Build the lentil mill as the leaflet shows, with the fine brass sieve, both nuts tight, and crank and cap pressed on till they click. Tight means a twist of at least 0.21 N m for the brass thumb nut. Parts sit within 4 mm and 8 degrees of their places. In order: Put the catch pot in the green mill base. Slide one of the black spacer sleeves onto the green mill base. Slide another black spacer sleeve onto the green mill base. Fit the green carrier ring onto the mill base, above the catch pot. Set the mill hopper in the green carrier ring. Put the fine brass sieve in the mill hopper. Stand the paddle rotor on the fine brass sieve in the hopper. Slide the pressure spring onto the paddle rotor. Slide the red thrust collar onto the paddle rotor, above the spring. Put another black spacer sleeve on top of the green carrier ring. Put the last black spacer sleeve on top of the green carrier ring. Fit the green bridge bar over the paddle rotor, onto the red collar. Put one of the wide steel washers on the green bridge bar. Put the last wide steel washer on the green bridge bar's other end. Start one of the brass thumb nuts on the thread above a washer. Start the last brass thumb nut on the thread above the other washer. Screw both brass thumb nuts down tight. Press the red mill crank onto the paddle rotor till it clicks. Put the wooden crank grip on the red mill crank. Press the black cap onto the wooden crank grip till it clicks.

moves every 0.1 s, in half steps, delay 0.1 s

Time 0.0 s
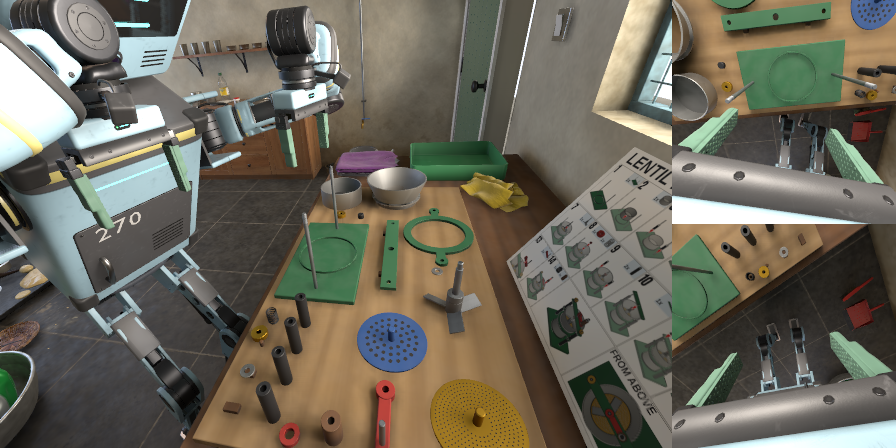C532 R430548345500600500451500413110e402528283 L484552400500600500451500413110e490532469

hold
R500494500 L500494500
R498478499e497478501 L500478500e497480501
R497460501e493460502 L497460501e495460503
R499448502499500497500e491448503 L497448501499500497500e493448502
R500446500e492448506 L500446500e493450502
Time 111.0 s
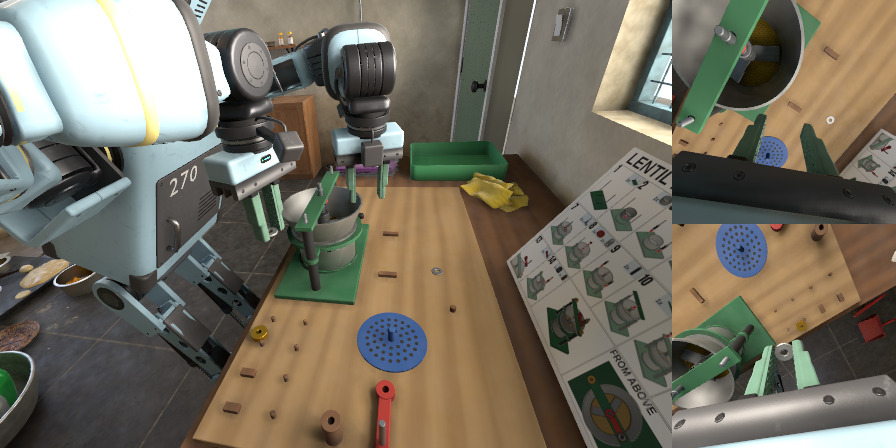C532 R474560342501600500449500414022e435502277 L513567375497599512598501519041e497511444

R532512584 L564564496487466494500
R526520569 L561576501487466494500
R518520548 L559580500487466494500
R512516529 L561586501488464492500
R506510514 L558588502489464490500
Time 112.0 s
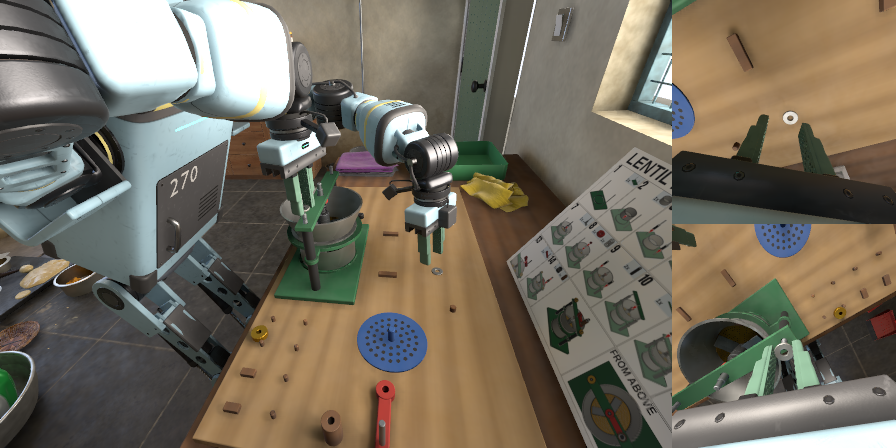C532 R483564364500600500449501414022e454499293 L545605374508599492570500572039e498536441

L511516499
L504506499501498498500
hold
hold
hold
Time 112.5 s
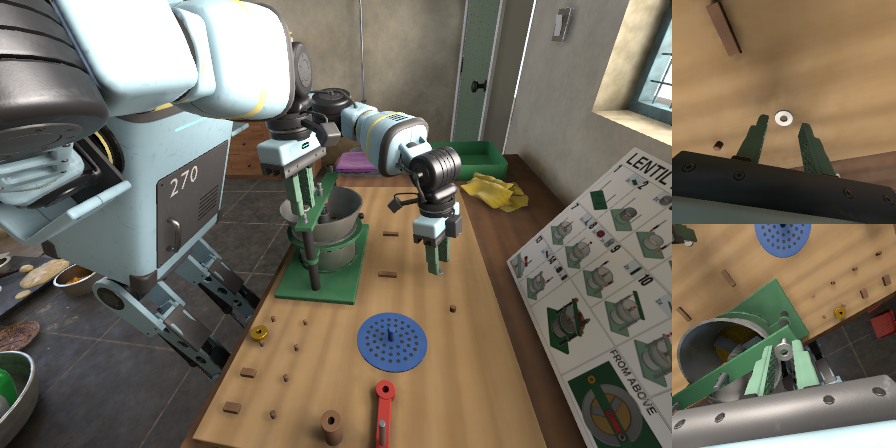C532 R483564364500600500449501414022e454499293 L549610374510599491565500576039e496539438

R500504500
R501508498
R499512497
R498512499
R500512500
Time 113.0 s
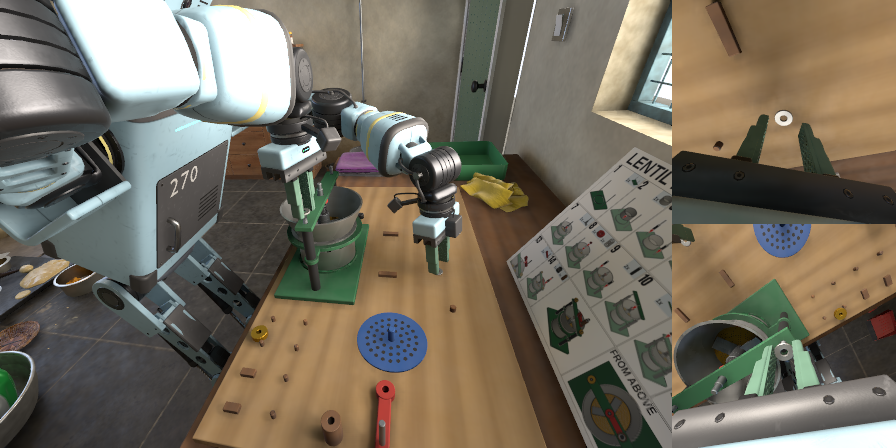C532 R483566364500600500449500414022e454500293 L549610374510599491565500576039e496539438

R500510500
R500508500
hold
hold
hold
R500506500 L500508500
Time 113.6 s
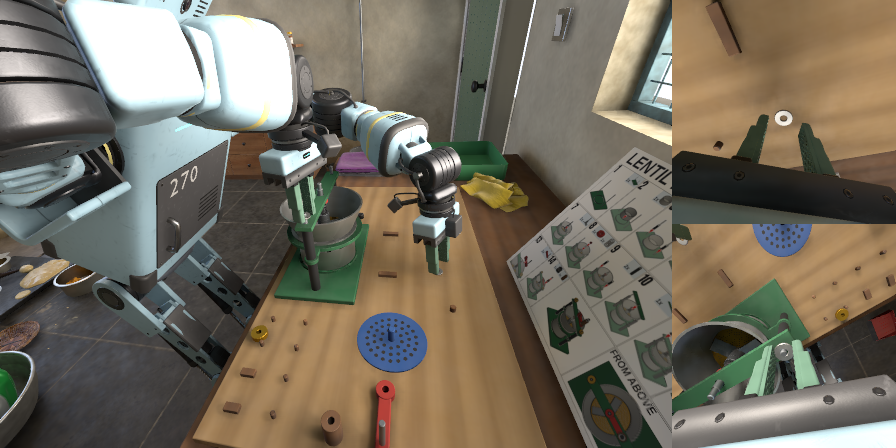C532 R483568364500600500449501414022e455501293 L549610374510599491565500576039e496539438

R500514500 L501518498
R498518499e501498503 L499520497
R498516499e501498503 L499516497
Re501500503
L500504500
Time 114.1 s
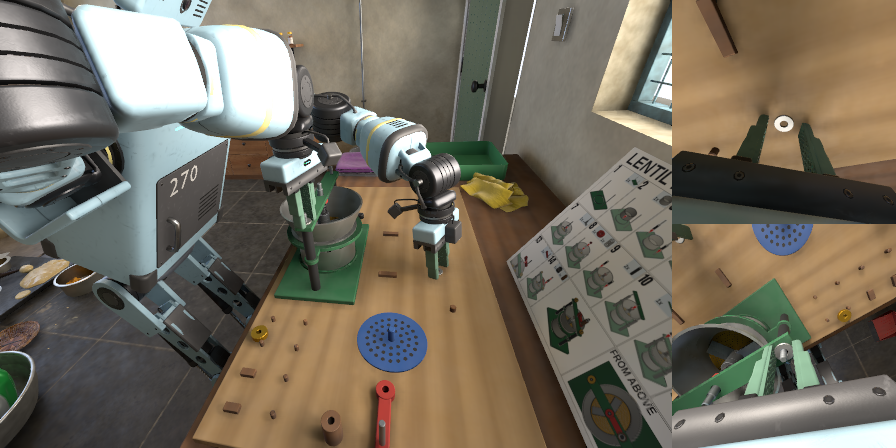C532 R483571364501600501449501414022e455502293 L549614374510599491565500576038e495541437

hold
R500502500500500500514 L500502500500500500461
R500502500499500502513
hold
R501502498500500500500
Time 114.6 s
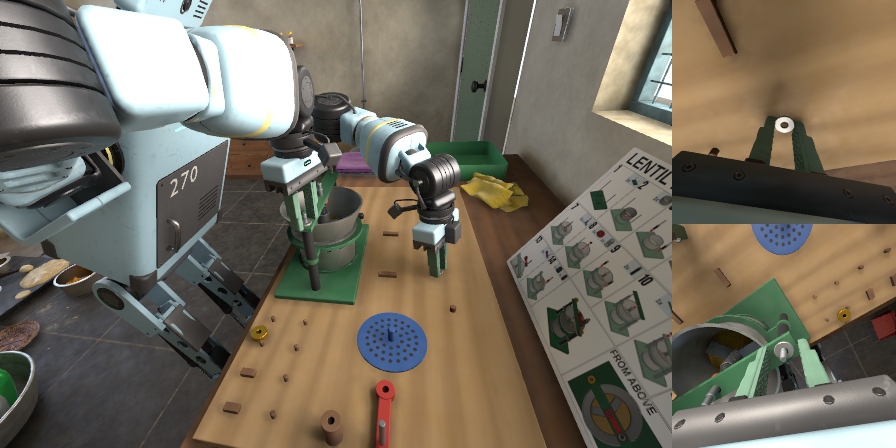C532 R483571364500600500449500414035e455502294 L549614374510599491565500576022e496542437

R501500498 L500498500
R501484498 L498482499
R499466497 L497458501
R492452491500502500500 L486430512498492499500e522444543
R483450482500506500500 L473416525500484500500
